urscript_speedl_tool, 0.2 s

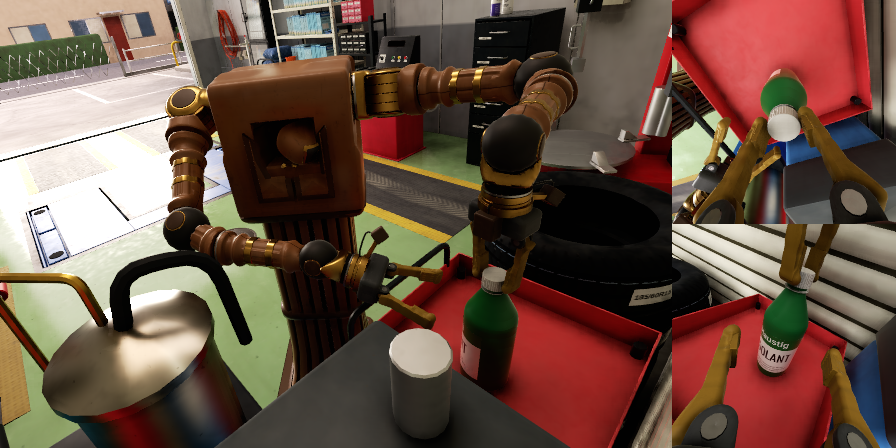R 113 455 494, 91 26 -31, -33 0 -95, 100. L 203 388 460, 0 100 0, 56 0 -83, 36. Camera 1395, -6 51 86, 99 12 0

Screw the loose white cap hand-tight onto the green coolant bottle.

speedl(in_tool([0.000, 0.000, 0.000, 0.00, 0.00, 0.00]), a=5) # right
rq_move(0) # right
speedl(in_tool([0.000, 0.000, 0.002, 0.01, -0.01, 1.91]), a=5) # left
rq_move(254) # left
